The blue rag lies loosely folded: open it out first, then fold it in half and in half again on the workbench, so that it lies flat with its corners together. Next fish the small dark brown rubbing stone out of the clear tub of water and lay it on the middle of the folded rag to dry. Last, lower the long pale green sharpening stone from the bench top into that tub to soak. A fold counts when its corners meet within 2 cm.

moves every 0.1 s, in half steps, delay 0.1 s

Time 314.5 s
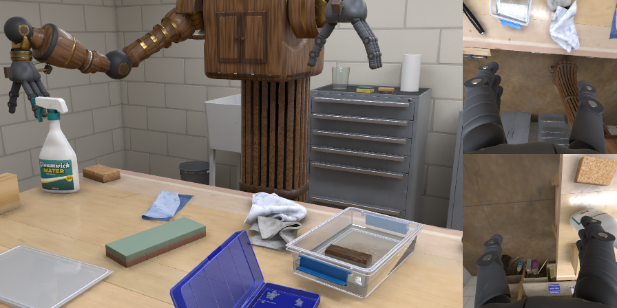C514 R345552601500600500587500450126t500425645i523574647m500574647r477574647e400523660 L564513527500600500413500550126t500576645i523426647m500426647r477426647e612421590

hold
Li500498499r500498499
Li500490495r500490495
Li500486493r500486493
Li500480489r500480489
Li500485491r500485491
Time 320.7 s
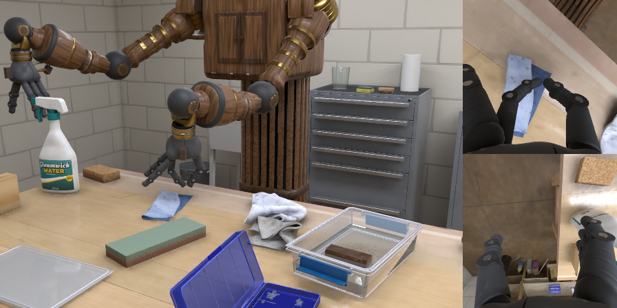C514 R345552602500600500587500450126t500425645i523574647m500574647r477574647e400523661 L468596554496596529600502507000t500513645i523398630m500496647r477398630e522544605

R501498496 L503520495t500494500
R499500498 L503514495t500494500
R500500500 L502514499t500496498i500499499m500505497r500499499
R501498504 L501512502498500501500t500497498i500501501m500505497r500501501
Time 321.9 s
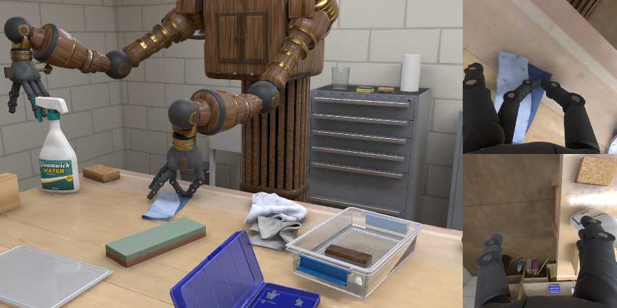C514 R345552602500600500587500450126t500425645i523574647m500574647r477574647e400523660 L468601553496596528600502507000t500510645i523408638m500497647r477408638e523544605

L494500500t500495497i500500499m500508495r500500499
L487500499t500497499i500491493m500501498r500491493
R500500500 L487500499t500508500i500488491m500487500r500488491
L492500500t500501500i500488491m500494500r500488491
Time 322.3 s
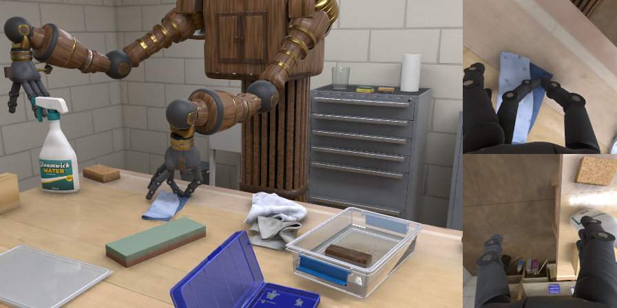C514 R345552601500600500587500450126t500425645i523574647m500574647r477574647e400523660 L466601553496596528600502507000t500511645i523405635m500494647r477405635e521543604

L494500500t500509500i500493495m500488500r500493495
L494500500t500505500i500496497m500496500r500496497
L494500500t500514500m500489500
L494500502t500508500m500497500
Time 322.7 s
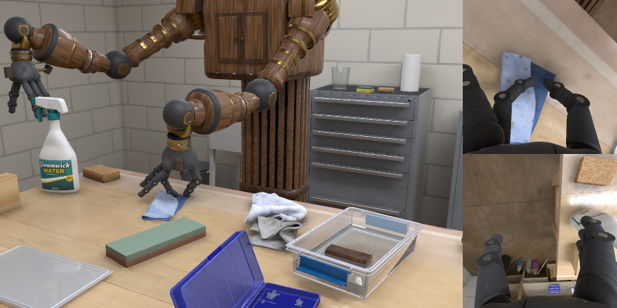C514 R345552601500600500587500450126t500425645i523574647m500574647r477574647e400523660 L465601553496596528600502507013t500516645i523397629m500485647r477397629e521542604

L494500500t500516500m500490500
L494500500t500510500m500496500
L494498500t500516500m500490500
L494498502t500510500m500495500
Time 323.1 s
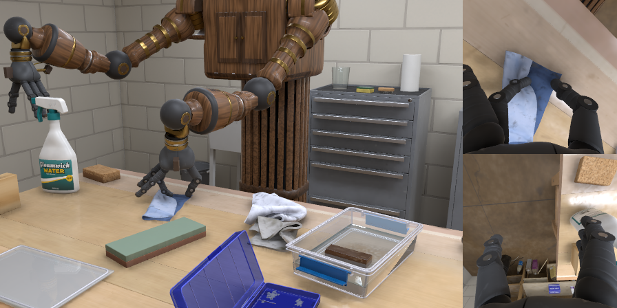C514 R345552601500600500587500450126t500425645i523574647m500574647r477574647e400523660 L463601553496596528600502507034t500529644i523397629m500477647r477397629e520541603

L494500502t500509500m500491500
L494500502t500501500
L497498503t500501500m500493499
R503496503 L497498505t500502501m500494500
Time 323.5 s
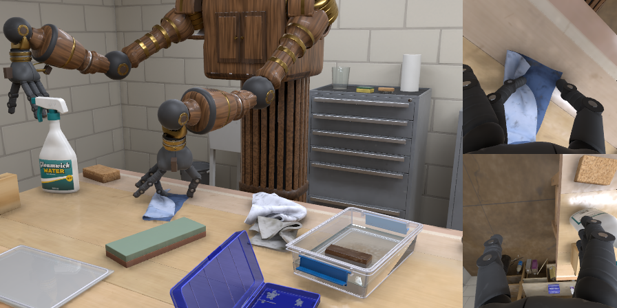C514 R346552601500600500587500451126t500425645i523574647m500574647r477574647e400523660 L462601552496596528600502508051t500537644i523397629m500468647r477397629e519540603

R499498504 L492498502t500504501m500494500
R497500503 L487498499
L489498499t500505500m500494500
L493500498m500496500
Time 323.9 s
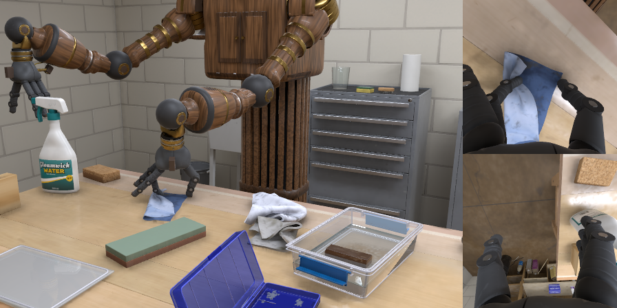C514 R345552602500600500587500450126t500425645i523574647m500574647r477574647e400523661 L460601553496596528600502507060t500540645i523397629m500462647r477397629e518539602

R501498498 L495500497t500506500m500494500
L495498497t500504500m500496500
R500498500 L494498500t500507500m500494500
L494500500t500504500m500496500
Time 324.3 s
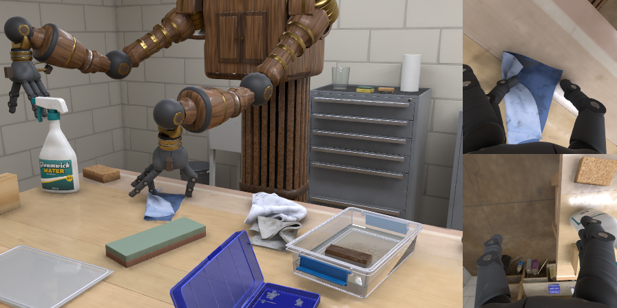C514 R345552601500600500587500450126t500425645i523574647m500574647r477574647e400523660 L459601553496596528600502507072t500546645i523397629m500456647r477397629e517537601

L494500500t500506500m500494500
L496498501
L496498501t500507500m500494500
L496498501t500504500m500497500
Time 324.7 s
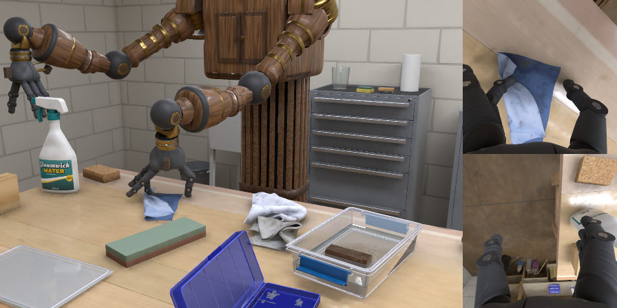C514 R345552601500600500587500450126t500425645i523574647m500574647r477574647e400523660 L457601552496596528600502507082t500550645i523397629m500451647r477397629e516536600

L494498502t500507500m500494500
R500500500 L492498500t500503500m500497500
L492500500t500507500m500493500
L494500500t500503500m500497500
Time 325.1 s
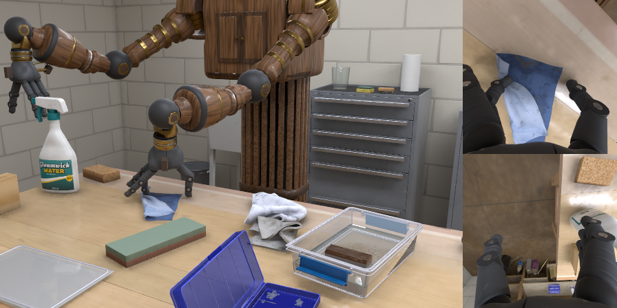C514 R345552601500600500587500450126t500425645i523574647m500574647r477574647e400523660 L456601552496596528600502507093t500556645i523397629m500446647r477397629e515535600

L494500500t500507499m500493499
L494498500t500503499m500497499
L494498502t500508500m500493500
L494498500t500503500m500498500
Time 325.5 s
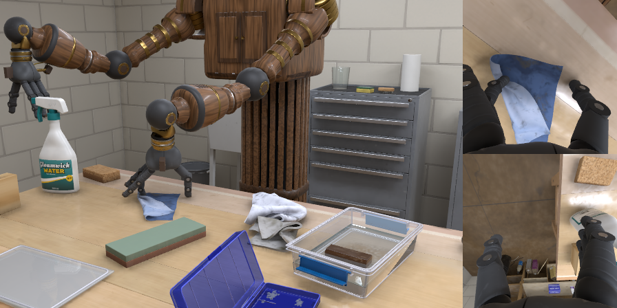C514 R345552601500600500587500450126t500425645i523574647m500574647r477574647e400523660 L455601552496596528600502507103t500561645i523397629m500440646r477397629e514534599

L494498500t500507500m500493500
L494498500t500502500m500498500
L494500502t500505501m500493500
L494498502t500506500m500495500
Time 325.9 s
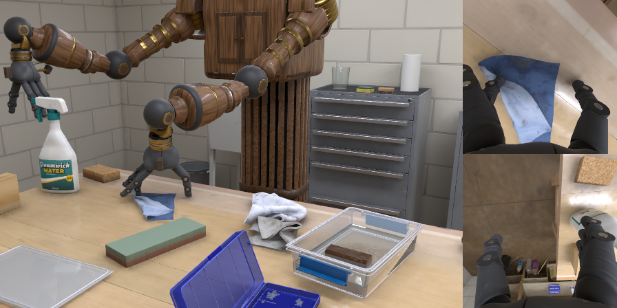C514 R345552601500600500587500450126t500425645i523574647m500574647r477574647e400523660 L453601552496596528600502507115t500567645i523397629m500434647r477397629e514532598

L496498501
L498496501
L500486500502500499500
L500472500t500495500m500504500
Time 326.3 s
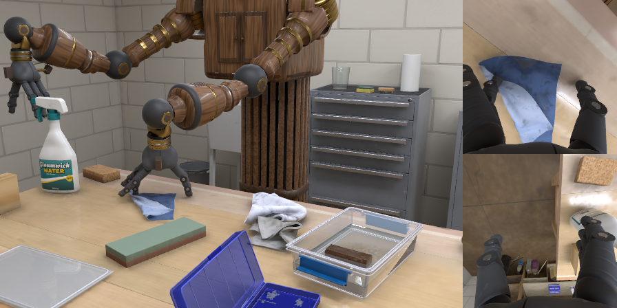C514 R345552601500600500587500450126t500425645i523574647m500574647r477574647e400523660 L452600552496596529600502507126t500573645i523397629m500429647r477397629e513531598

L499460498504500499500m500505500
L500458500506502498500t500495500m500505500
L502472499t500497500m500505500
L502492501t500497500m500505500
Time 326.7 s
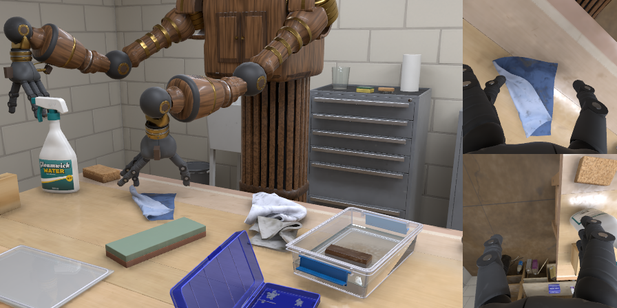C514 R345552601500600500587500450126t500425645i523574647m500574647r477574647e400523660 L452592552497595531600501507115t500567645i523397629m500435647r477397629e512530597

Lm500505500
Lt500497500m500504500
Lt500497500m500505500
Lt500497500m500505500
Lt500497500m500505500
Lt500497500m500505500
Lt500497499m500505500
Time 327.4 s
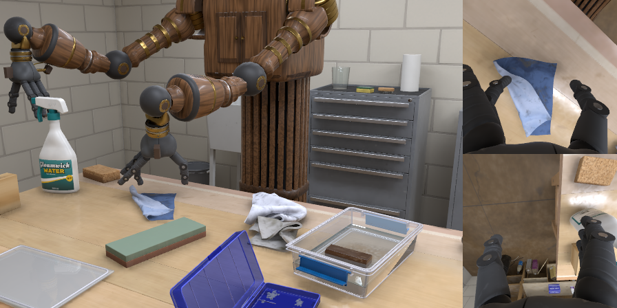C514 R345552601500600500587500450126t500425645i523574647m500574647r477574647e400523660 L452592552497595531600501507099t500561646i523397629m500445647r477397629e512530597

Lt500496499m500505500
Lt500496500m500505500
L500498500500498500500t500494500m500505500
L499500498499488496500t500489500m500505500
L501502496498476492500t500496500m500502500
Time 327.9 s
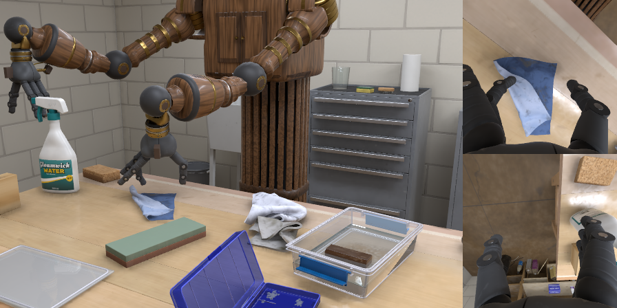C514 R345552601500600500587500450126t500425645i523574647m500574647r477574647e400523660 L452592552497595531600501508085t500555645i523397629m500452647r477397629e512530597

L500502494497470490500t500497500i500502501m500507500r500502501
L498500494497470490500t500498500i500501500m500502500r500501500
L498500494497470490500t500497500i500499499r500499499
L500502494498468492500t500496500i500498499r500498499
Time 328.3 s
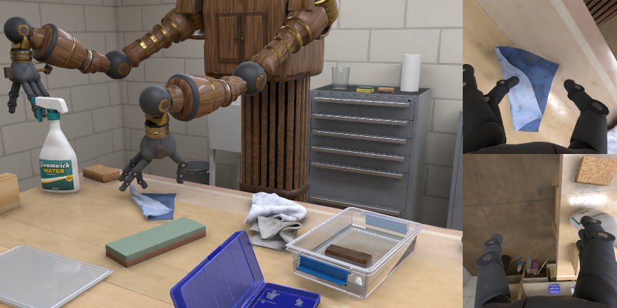C514 R345552601500600500587500450126t500425645i523574647m500574647r477574647e400523660 L452593551497596529595494530076t500551645i523399630m500457647r477399630e512529597

L500502494498468492500t500499500
L500502494498468494500t500497500i500502502m500506500r500502502
L500500494496468495500t500499500i500501501m500499500r500501501
L500502494497468497500t500498500m500502500
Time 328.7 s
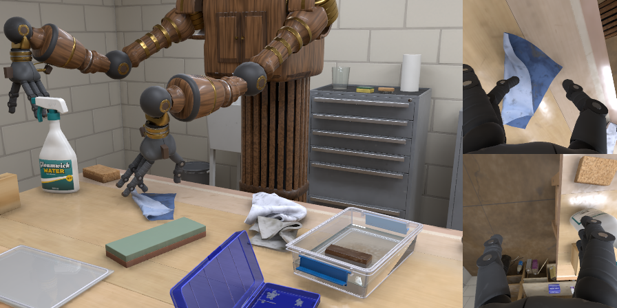C514 R345552601500600500587500450126t500425645i523574647m500574647r477574647e400523660 L452593549495596526585490552072t500548645i523398630m500459647r477398630e512530597

L500502494498468499500t500498500m500497500
L502502493499468498500
L500500494498468501500
L500502494499466502500
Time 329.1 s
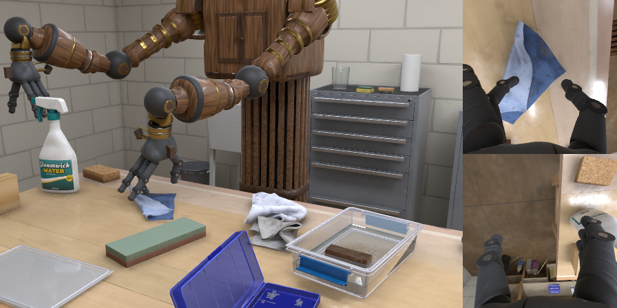C514 R345552601500600500587500450126t500425645i523574647m500574647r477574647e400523660 L452594547490597523567490573073t500547645i523398630m500456647r477398630e514533598

L503502495499466504500
L502500493498466507500
L503502495499466511500
L503504495500468515500
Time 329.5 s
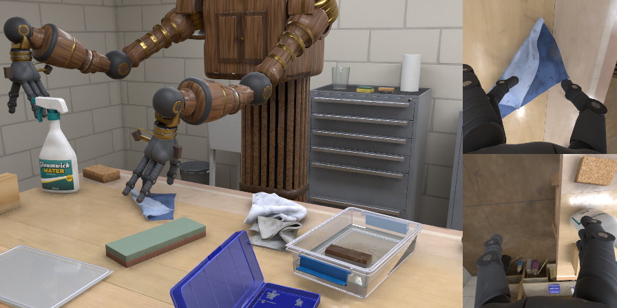C514 R345552601500600500587500450126t500425645i523574647m500574647r477574647e400523660 L452594546482597519549493587073t500546645i523398630m500456647r477398630e517537601

L503516497499478519500
L504530499496490524500
L504534501494496516500
L502528501
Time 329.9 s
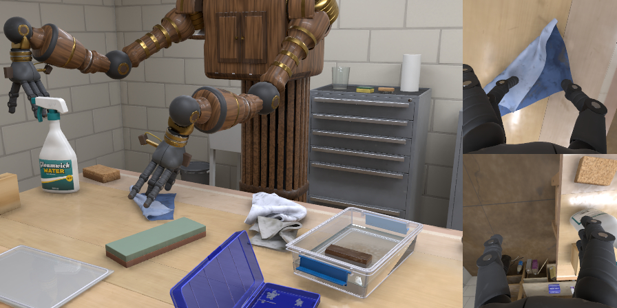C514 R345552601500600500587500450126t500425645i523574647m500574647r477574647e400523660 L452599545466593514537500593073t500546645i523398629m500456647r477398629e523545605

L498516501
L500506500
L516502504499508498500t500499500
L534502509496516495500
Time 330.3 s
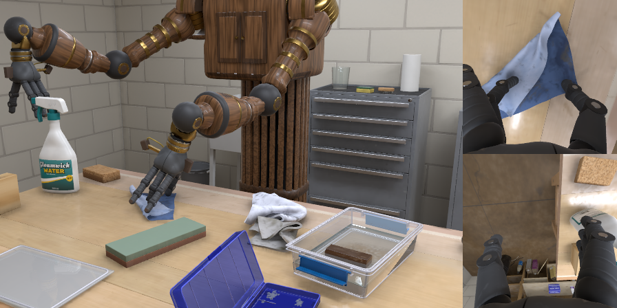C514 R345552601500600500587500450126t500425645i523574647m500574647r477574647e400523660 L453601545465593513537501593073t500546645i523398629m500456647r477398629e524546606

R502498499 L546502514496518493500t500499500
L548502515496520493500
L547502514496520493500
L547502514496520493500
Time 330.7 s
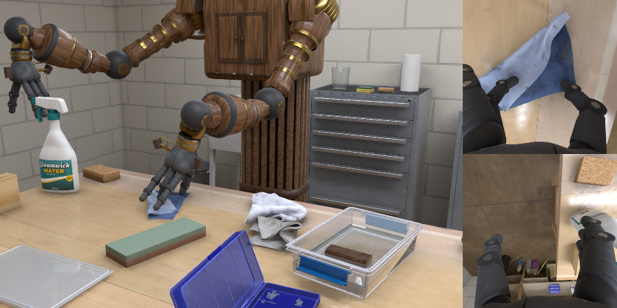C514 R345552601500600500587500450126t500425645i523574647m500574647r477574647e400523660 L462601548471595515550502587071t500545645i523398629m500456647r477398629e527550609

L549502513496520493500
L549502513496520493500
L547502514494520493500t500501500
L548502514494520493500
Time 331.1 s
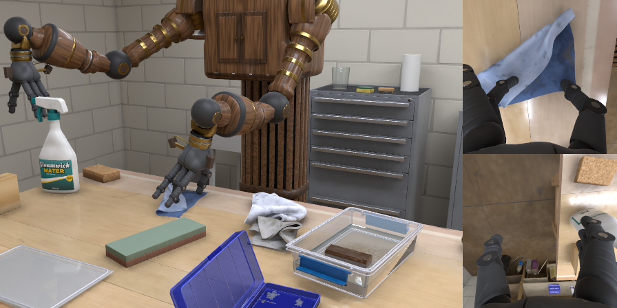C514 R345552601500600500587500450126t500425645i523574647m500574647r477574647e400523660 L472601551478596515562502579071t500545645i523398629m500456647r477398629e531553613

L547502514496520493500
L547502514495520495500
L547502514494522493500t500502500
L548502515494522493500
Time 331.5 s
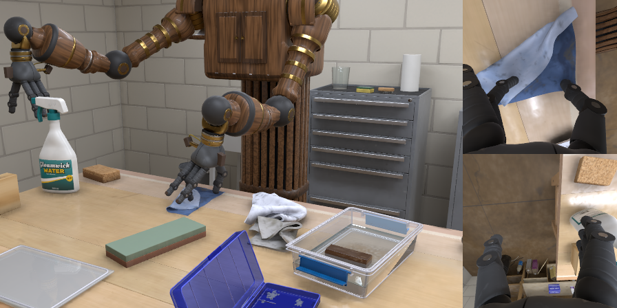C514 R345552601500600500587500450126t500425645i523574647m500574647r477574647e400523660 L482601554484598514573502569071t500545645i523398629m500456647r477398629e535557617

L548502514492520494500
L547502514492518494500
L532502510495512495500t500502500
L514502504
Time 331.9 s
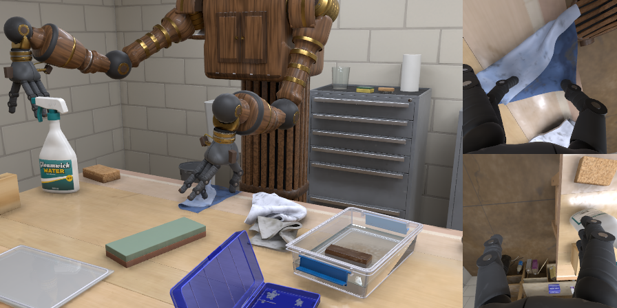C514 R345552601500600500587500450126t500425645i523574647m500574647r477574647e400523660 L492601556490599510582502557072t500545645i523398629m500456647r477398629e540560623

hold
L500502500500502500500
hold
Lt500501501
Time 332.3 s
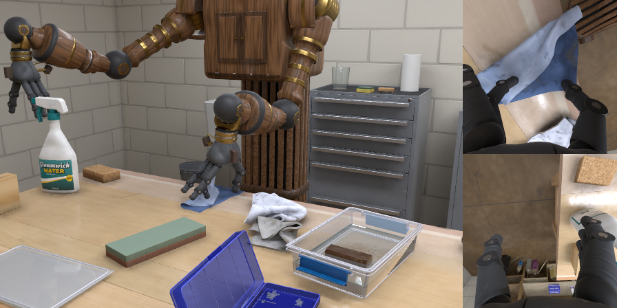C514 R345552601500600500587500450126t500425645i523574647m500574647r477574647e400523660 L492601557491599510583502556073t500546645i523398629m500456647r477398629e540560623

hold
L501502502500498500500
L507502502501490498500
L515502502501480498500
L515502502500484500500
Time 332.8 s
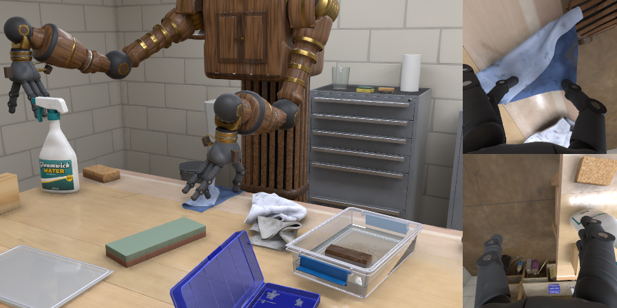C514 R345552601500600500587500450126t500425645i523574647m500574647r477574647e400523660 L494601557491599510578501562074t500547645i523398629m500455646r477398629e541561623

L507502502500492500500t500499500m500504500
Lt500496500i500502501m500509500r500502501
L500500500t500492499i500505505m500514499r500505505
L500490500499500498500i500506505m500511499r500506505
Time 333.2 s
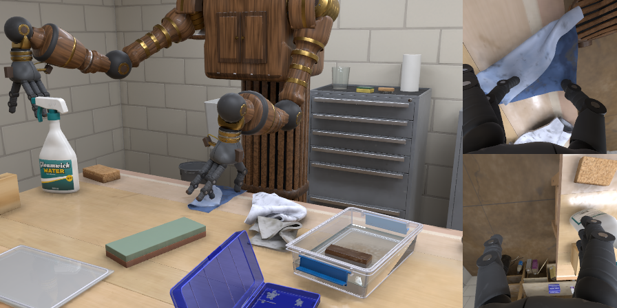C514 R345552601500600500587500450126t500425645i523574647m500574647r477574647e400523660 L494601557490599510576501565068t500545645i523399631m500460646r477399631e542561624

L500478500t500494499i500506505r500506505
L500466500495500504500t500499500i500496496m500494501r500496496
L502464501491500507500t500498500m500501501
L503476503493508506500t500495501m500504501
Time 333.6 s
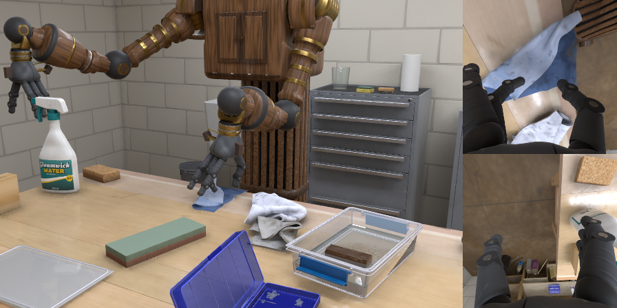C514 R345552601500600500587500450126t500425645i523574647m500574647r477574647e400523660 L495595557489599506576505565057t500539645i523401632m500465646r477401632e542561625

L503492503495516504500t500495500i500497497m500505500r500497497
L504500499496522501500t500495500m500505500
L504502499496524499500t500495500m500505500
L504500499496522499500t500495500m500505500
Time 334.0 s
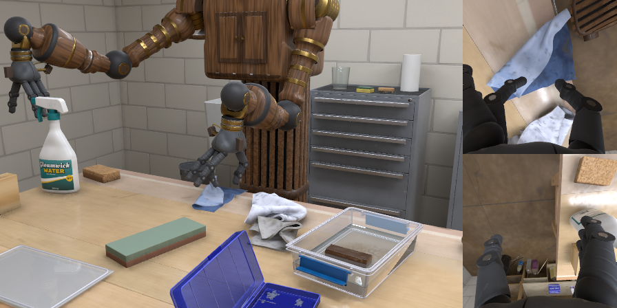C514 R345552601500600500587500450126t500425645i523574647m500574647r477574647e400523660 L495594557488599505584507554046t500535645i523398629m500471647r477398629e542562626

L504500501496522501500t500495500m500505500
L505500503498522501500t500495500m500505500
L505502503498524499500t500495500m500505500
L504502501498524499500t500495500m500505500
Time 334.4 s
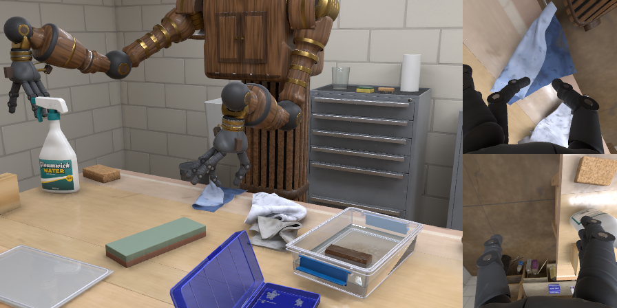C514 R345552601500600500587500450126t500425645i523574647m500574647r477574647e400523660 L496595557489599504592509537033t500529645i523398629m500478647r477398629e543562626

L504502501498522499500t500495500m500505500
L504502501496522499500t500495500m500505500
L504500501498522499500t500495500m500505500
L504500501500514500500t500495500m500505500
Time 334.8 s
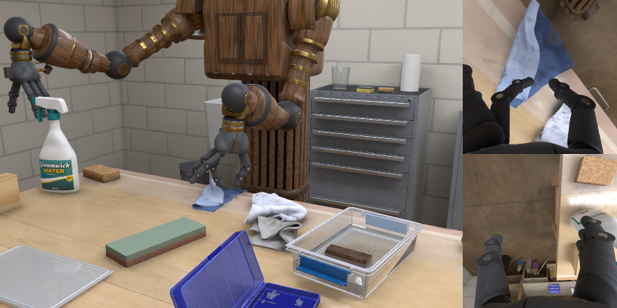C514 R345552601500600500587500450126t500425645i523574647m500574647r477574647e400523660 L497595557490599504597509522023t500524645i523398629m500483647r477398629e543562627

L502500499500506500500t500495500m500505500
Lt500495500m500505500
Lt500495500m500505500
Lt500495500m500505500
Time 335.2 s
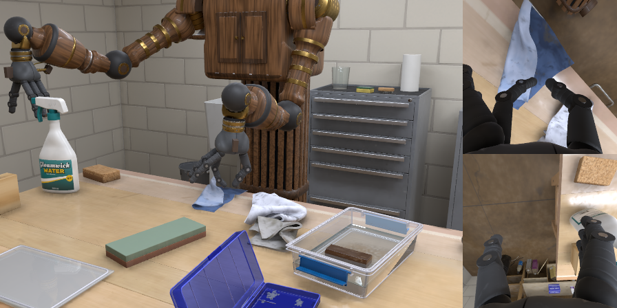C514 R345552601500600500587500450126t500425645i523574647m500574647r477574647e400523660 L497595557491599504598508518011t500518645i523398629m500489647r477398629e543562626

Lt500495500m500505500
Lt500495500m500505500
Lt500495500m500504500
L507510504t500495500
